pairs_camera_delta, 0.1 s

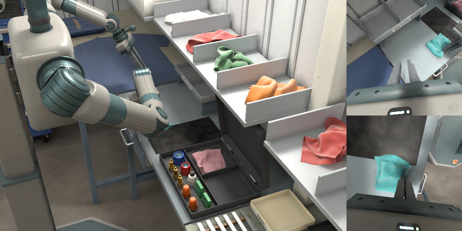R -119 31 1993, 5 76 65, -93 26 -24, 3. L -153 -235 2116, 52 74 43, -16 57 -80, 22. Base. Camera 1191, -2 -81 -58

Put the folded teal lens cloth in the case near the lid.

R: position x=+1 y=+3 z=+1 rotation rx=-0.1 ry=+0.0 rz=+0.1 grip=-3 | L: position x=+0 y=+0 z=+1 | base forward=+0 left=+0 turn_left=+0.0
